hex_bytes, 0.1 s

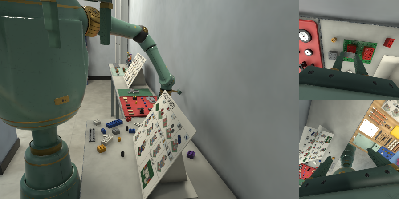R -129 39 429, 0 100 0, -56 0 -83, 110. L 111 499 1141, -1 100 0, 10 0 -99, 31. Base. Camera 567, 2 34 94, 100 -6 0

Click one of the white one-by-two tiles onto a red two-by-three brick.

80080080080080080000081480C8518017F578DCFE800800800
